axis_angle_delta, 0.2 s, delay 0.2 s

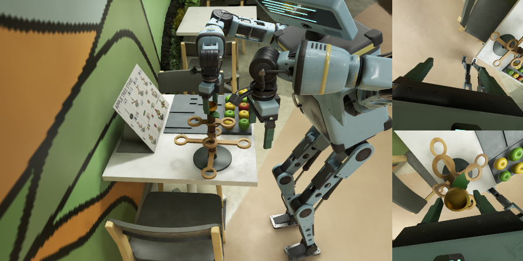R 487 -40 1023, 0 0 -100, -62 -78 0, 72. L 435 350 1176, 0 0 -100, 0 -100 0, 110. Base. Camera 726 1023 1749, -12 -78 -61, -98 20 -5

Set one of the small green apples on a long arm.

right position: 0.1 0.0 4.6; gripper: 7.3
base: 0.0 0.0 0.0
